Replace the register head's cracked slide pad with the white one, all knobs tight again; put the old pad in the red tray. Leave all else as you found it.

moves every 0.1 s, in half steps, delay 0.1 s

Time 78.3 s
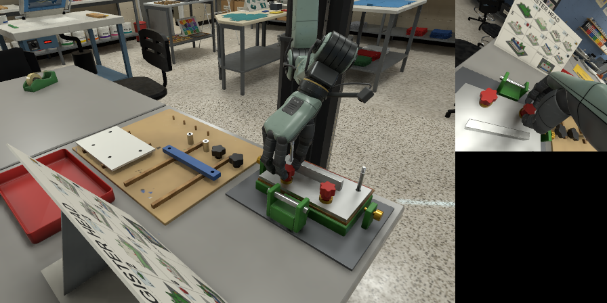C532 R532599388500600501419500441022t520535648i531576650m508575649r487549575e559571488

R499500498499430498500r500501497
R499498498499444498500r500501497
R499498498497472499500
R499498498498492501500t501527491r500501497
hold
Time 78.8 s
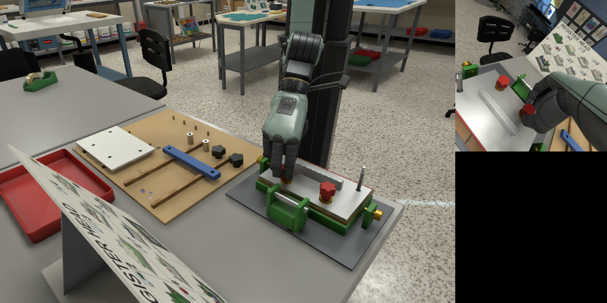C532 R532599388500600500455500411022t520534648i531576650m508574649r487550570e556573496

hold
Rt500517495i499491497m500493497
R499500498t500503500i500499500m500499500r500500501
Rt500499500i500501500m500501500
R500500500
Ri500501500m500501500
R500500500500506500500t500500499i500501500m500501500
R500500500500528500500t500497500i500504500m500504500
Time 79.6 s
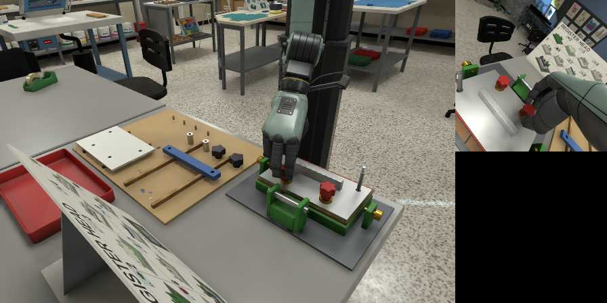C532 R532599388500600500453500412027t520531649i531578650m508576650r487551569e557573496

R500500500499554498500t500493500i500507500m500510500r500499504
R502500499500568500500t499494500m500508500r500499506
R502500499502572499500t499498500r500498507
R502500499502574499500r500499506
R500500500501576502500t500502500i500499500r500499505
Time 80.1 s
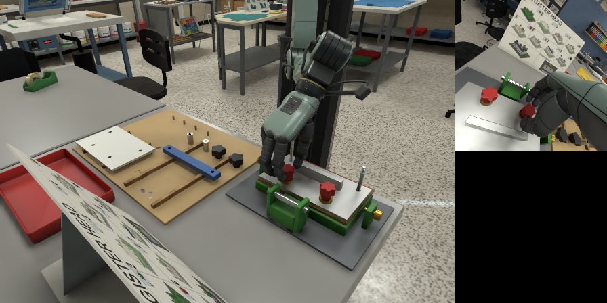C532 R532599388501600499411501455040t519526649i531585650m508585650r487548577e559571487

R492500498501558502500
R482498495503526501500t500505499i499497499m500498499r500501500
R482498498t500501500i500499500m500498500r500501500
R488498501t500505500i500498500m500499500
Rt501512498i500496499m500497499r500500498
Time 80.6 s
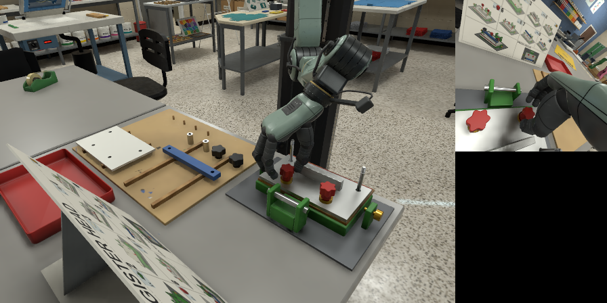C532 R530599387500600500402500480041t520523649i531583650m508584649r487549579e559568479

Rt501519496i499494498m500495498r500500496
Rt501520496i499495499m500495499
R489500505r500500497
R479498516m500499500r500500497
R470498520r500500497
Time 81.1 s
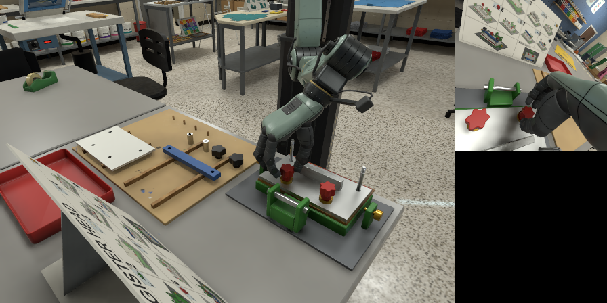C532 R530599388500600500402500480034t522524649i530576648m508578648r487549575e559569480

R461500514t496506500i501507502m500504502r500499506
R458500499t499508500
R465500483t503508500i501505501r500500505
R478500474t505509499
R492500467t507508500m500501500
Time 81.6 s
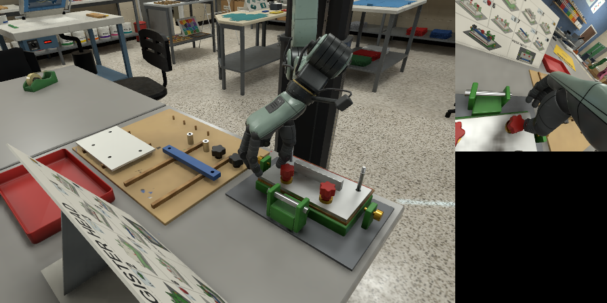C532 R521599388500600500402500480033t513531648i531583650m508582650r487548580e557569480

R506500465t509504500
R518500469t509499501
R527502480t507495501
R533502492t503494501
R529500507t500493501
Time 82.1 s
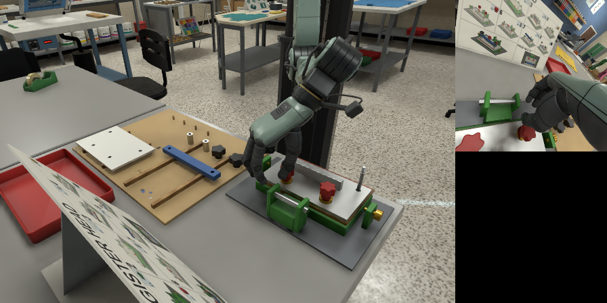C532 R524599382500600500402500480026t525537648i531583650m508583650r487548580e557567474

R525500520t497492501
R518500527t495493501
R507500532t493492501
R492502534
R480502532t491498500
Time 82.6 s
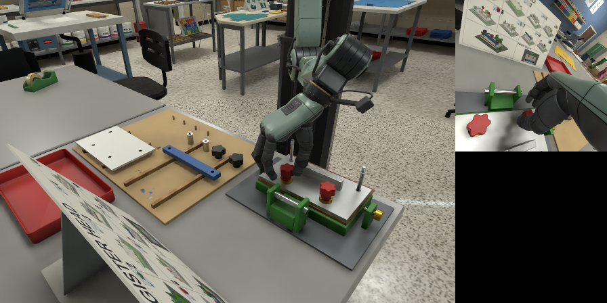C532 R529598386500600500402500480039t528524650i531583650m508583650r487548580e559568478

R471500521t490504499
R462500508t490509498
R464500493t492514498
R471500478t498516498
R485500469t503514498
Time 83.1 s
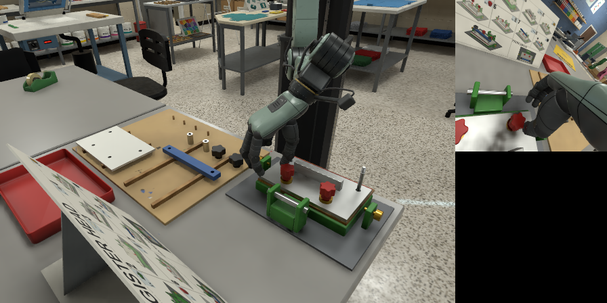C532 R522599389500600500402500480040t511523648i531583650m508583650r487548580e557569481

R497500466t506511499
R511500469
R522500476t507500501
R530500487t507495502
R534502501t507491502
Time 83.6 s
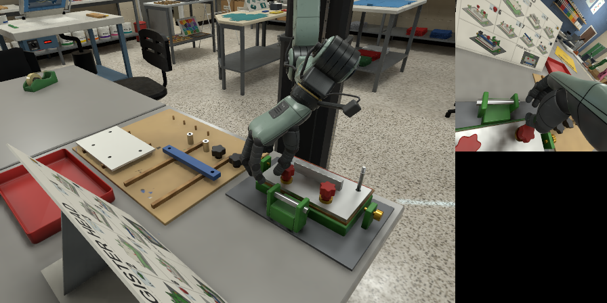C532 R523598382500600500402500480022t516542646i531583650m508583650r487548580e557567475

R530502513t505487503
R524504525t500484503
R512504533t495483503
R500502536t493484503
R485504536t492488502
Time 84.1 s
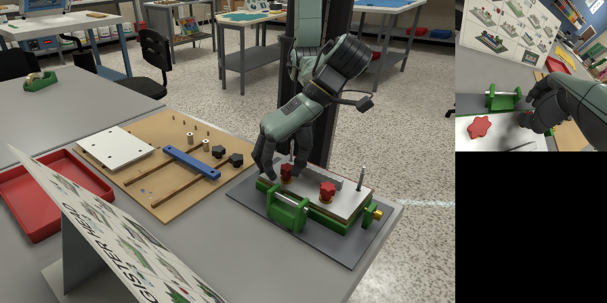C532 R529598386500600500402500480036t530528649i531583650m508583650r487548580e559568478

R473502528t491497500
R467500512t490504499
R466502496t490510499
R470500484t493515499
R478500474t500517499
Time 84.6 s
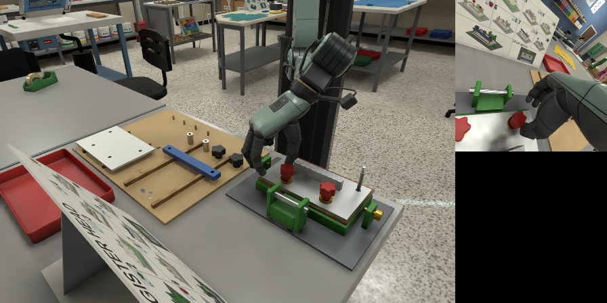C532 R523598390500600500402500480048t512516649i531583650m508583650r487548580e558569481

R491500468t506517499
R503498465t508515499
R518500469t512507500
R529502479t512500501
R533502492t509495501
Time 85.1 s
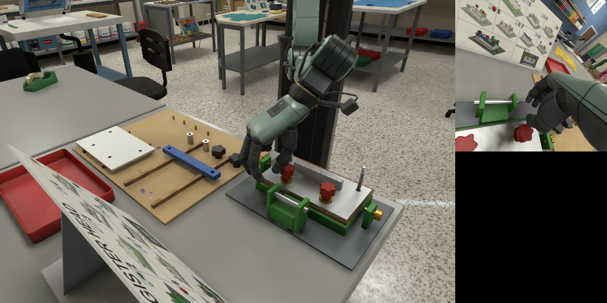C532 R523598383500600500402500480022t514542646i531583650m508583650r487548580e557567475

R533502510t507490502
R526502521t503487503
R517504529t498483504
R509504528t494482503
R503504519t489484502
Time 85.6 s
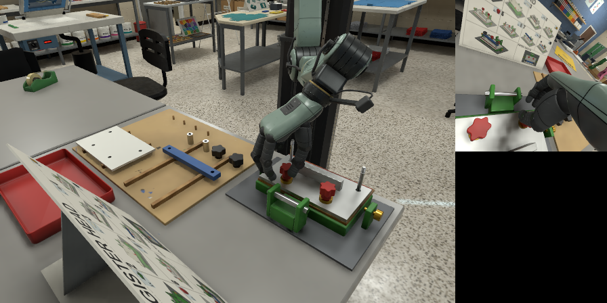C532 R529598385500600499402500480029t532535648i531583650m508583650r487548580e559568477

Rt488490501
Rt491496500
Rt491500500i500502500m500502500
R506500501t494498499i500505500m500505500
R519500504t497501499i500501500m500501500
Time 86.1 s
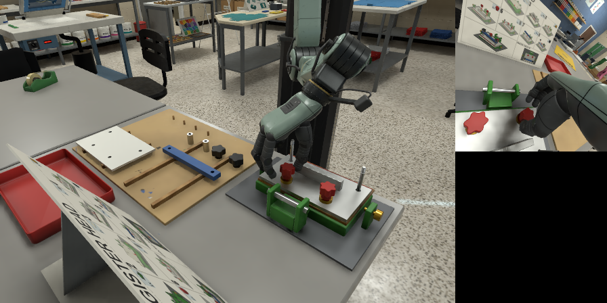C532 R530598387500600500402500480046t516520649i531585650m508585650r487548580e559568479

R519500504t502504500i500493500m500494500
R509500503t504503500i500489500m500489500
Rt503503500i500498500m500496500
Rt502509499i499498499m500499499r500500499
Rt501514498i499496498m500498498r500500497
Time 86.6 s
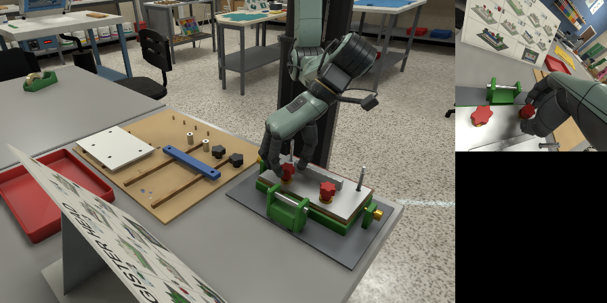C532 R532598388500600500402500480034t519526649i531579650m508579650r487548579e560569480

Rt502517497i499493498m500494498r500500496
R500500500500478500500t501512497i499494498m500495498r500500496
R500500500500442500500t501509498i499494499m500496499r500500497
R500498500499424498500i499493499m500496499r500500497
R500498500497424499500t500509498r500500497
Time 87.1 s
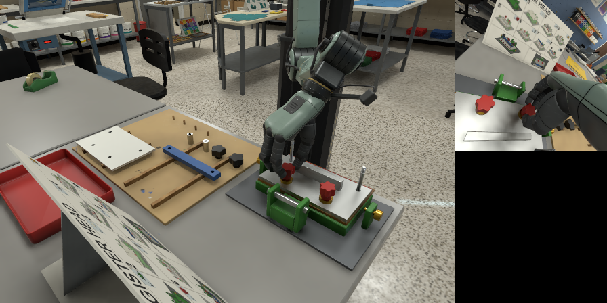C532 R532598388500600501415501447024t520534648i530577650m508576649r487548574e559571488

R500500500497428499500t500511497i499492498m500495498r500501497
R500500500500430500500t500512497i499492498m500494498r500501497
R500500500500432500500r500501497
R500500500497432499500
R500500500499434498500r500501498
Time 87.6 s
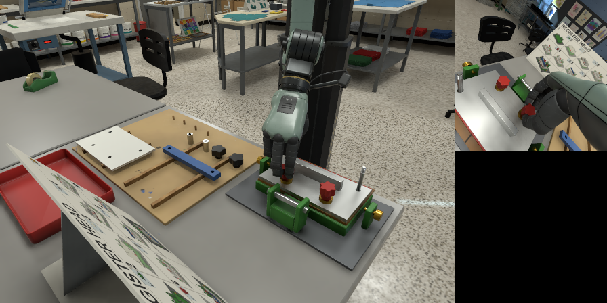C532 R532598388500600501461501408023t520533648i530576650m508575649r487550569e556572495

R500500500499434498500
R500500500500432500500r499502499
R500500500500432500500
R500500500500430500500
R498500501502426499500
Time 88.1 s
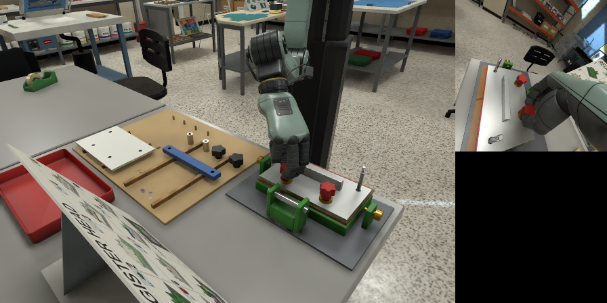C532 R532598388499600500532500405023t520533648i530575650m508575649r486552567e550571489

R498500501502422499500
R500502500502420499500t499512498
R500500500502440499500t500506499i500497499m500498499
R498500501502472499500t501500500i500501500m500501500
hold
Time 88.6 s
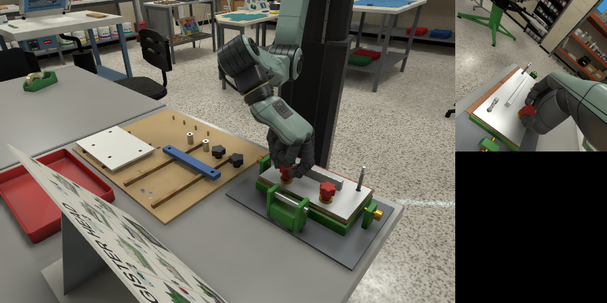C532 R532598388500600500579500438024t520533648i531576650m508576649r486552567e542566476

Rt500499500
R500502500i500501500m500501500
Rt500498500m500502500
R500500500500524500500t500494500i500506500m500507500r500499501
R500500500500558500500t499491500i499511500m500511500r500498506
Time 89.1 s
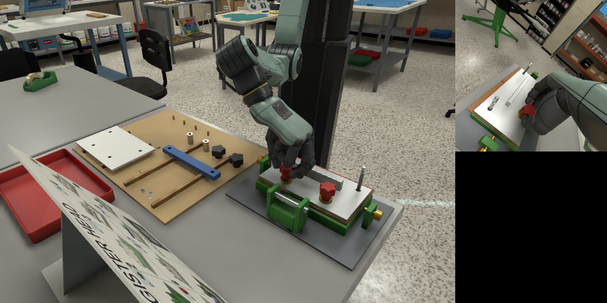C532 R532598387500600500577500436029t520531648i531579650m508578649r486552567e541565476

R501500502500576500500t499494500i500509500r501497508
R501498502498578501500m500504501r501498508
R503498501498576501500t500500501r500499506
R502500499500572500500
R499502498500568500500t500501500r500500502
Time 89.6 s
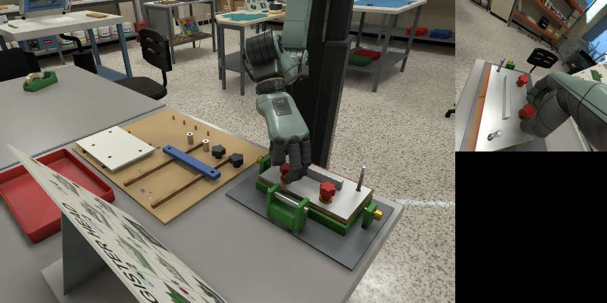C532 R532598388501600501511501401046t520524649i531589650m508588650r486548579e552572492

R500500500499568503500
R501498502499568503500
R503500501498566501500
R501500497498566501500
R501500497501568502500
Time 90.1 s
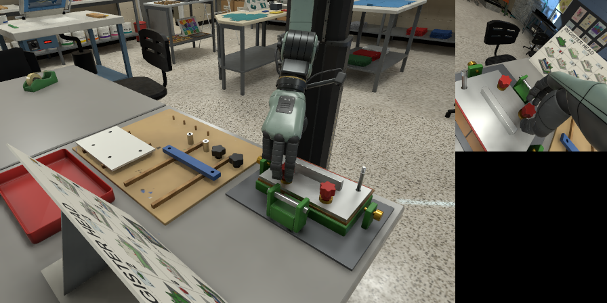C532 R532598388501600500455500411045t520524649i531589650m508588650r487548579e556573496

R501500497501570502500
R500500500501572502500
R500498500501576502500
R502498499501580502500
R502500499501560502500
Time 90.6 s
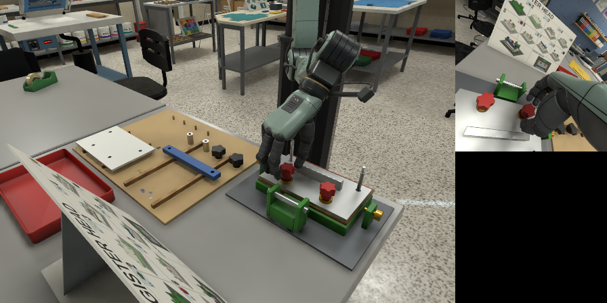C532 R532598388500600499408500461045t520524649i531589650m508588650r487548579e559571487

R502500499503526501500
R500498500502506499500
hold
Ri500499500m500499500
Rt500503500i500496500m500496500
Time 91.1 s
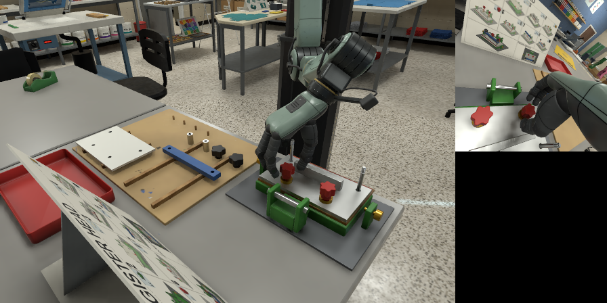C532 R532598388500600499402500480044t520524649i531588650m508588650r487548579e560569480

Rt500507500i500492500m500493500
R500502500t500510500i500490500m500490500
Rt500511500i500490500m500490500
Rt500505500i500494500m500495500
Rt500500499i500499499m500499499
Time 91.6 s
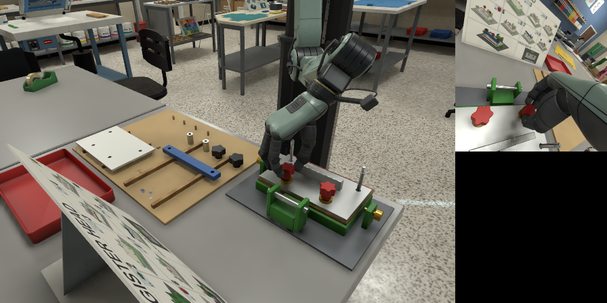C532 R532598388500600500402500480024t520533649i531576650m508578651r487548579e560569480

R500500500500478500500t500506498i499498499m500496498r500500499
R500500500500442500500t501512496i499496498m500494497r500500496
R498500501500424500500t501515496i499494498m500493497
R499498503500424500500m500493497r500500496
R498498501498428501500m499492497r500500497
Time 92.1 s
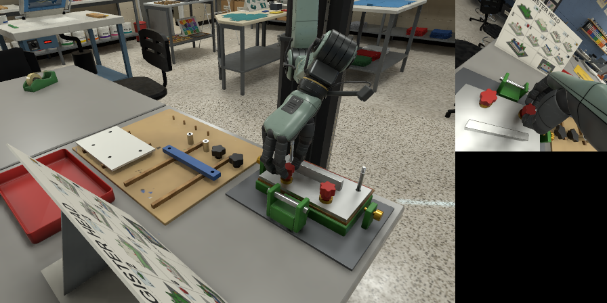C532 R532598388500600501419501441023t520535648i531575649m508577650r487549576e559571488

R500500500497430499500r500500497
R500500500499432498500i499495499r500501497
R498500501499432498500
R498498501497432499500t500513497m500492497r500501497
R498498501497432499500
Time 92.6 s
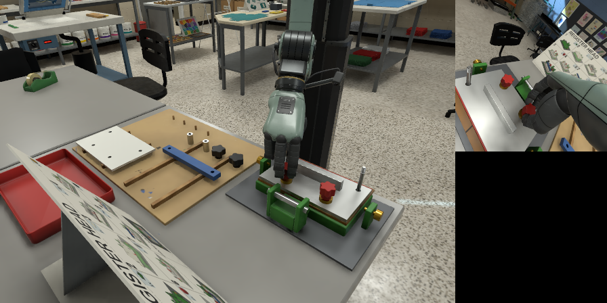C532 R532598388500600500480500402022t520535648i531575649m507577650r487550570e555572495

R499498498500432500500r500501497
R499500498500432500500
R499500498499430498500
R497500499501426497500
R497498499502422499500
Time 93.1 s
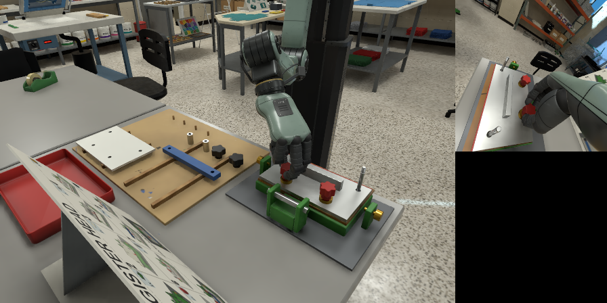C532 R532598388500600500538500408022t520535648i530575649m508577650r487551568e550571489

R499498498500418500500
R499496498499438498500
R499492498501472497500
R499490498502494499500
R500490500
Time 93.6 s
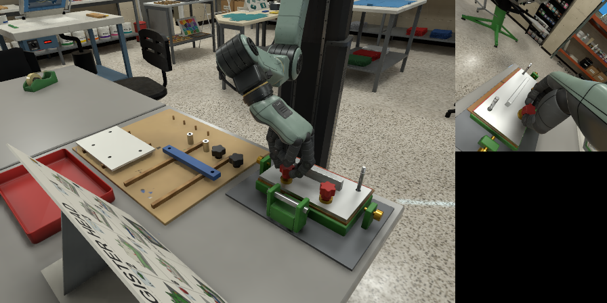C532 R532597388500600500579500438022t520535648i530575649m508577650r487551568e542566476

R500492500t499511497i500496499m500493497r500501500
Rt498509498i500497499m500494498
hold
hold
R497482502t500509498
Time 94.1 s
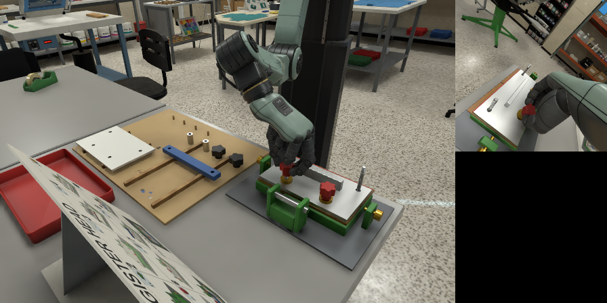C532 R532596388500600500578500438023t519534648i531575649m508577650r487552568e541565476

R491466508
R477468523500506500500
R458480542500516500500
R441494560500526500500t500511497
R430504572500532500500t500512497m500493497
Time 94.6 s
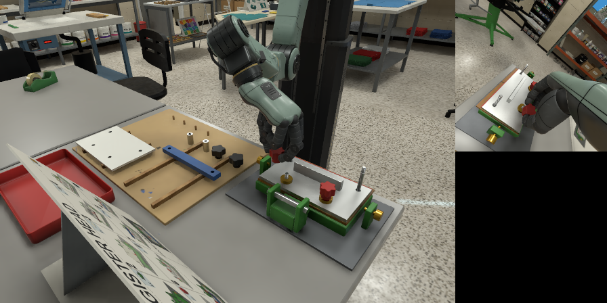C532 R525590394500600500573500431023t519534648i531575649m508577650r487552568e540566478

R424510577502536499500t501513497i499496499m500492497
R424514577503536501500t501514497m500491497
R424514577501536502500
R424514577501538502500i499495499
R424514577503538501500
